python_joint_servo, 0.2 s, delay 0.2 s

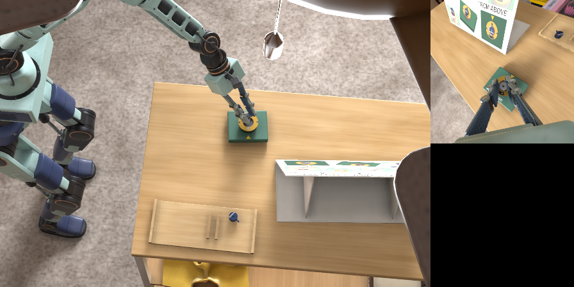R joints -24 50 -19 93 -41 18 -94, 694 4 915, 48 -33 -81, -57 -82 0, 20. Torso joints 405. Camera 655 -930 2807, -2 40 -92, 100 9 1
arm.servo_j([-0.415, 0.875, -0.331, 1.621, -0.707, 0.318, -1.647])
arm.gripper.move(0.020)
torso.move(0.405)

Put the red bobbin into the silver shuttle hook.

arm.servo_j([-0.398, 0.895, -0.323, 1.596, -0.707, 0.316, -1.654])
arm.gripper.move(0.018)
